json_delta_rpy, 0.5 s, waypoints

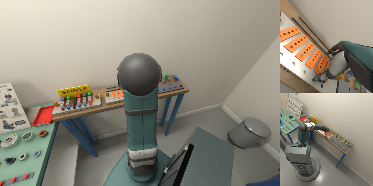R 408 -340 48, -6 -10 -99, 80 -60 1, 56, tips 14 -1 124, 15 95 125, 6 43 73. Base. Head -53 44. Camera -10 107 600, 43 -57 -69, -80 -60 0

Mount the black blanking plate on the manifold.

{"arm": {"position": {"x": 0.0, "y": 0.0, "z": 18.0}, "rotation": {"roll": 0.1, "pitch": -0.3, "yaw": -0.3}, "thumb": {"thumb_x": 0.1, "thumb_y": 0.0, "thumb_z": 0.0}, "index": {"index_x": 0.0, "index_y": -0.8, "index_z": 0.0}, "middle": {"middle_x": 0.0, "middle_y": 0.0, "middle_z": 1.5}}, "base": {"forward": 0.3, "left": 0.0, "turn_left": 0.0}}
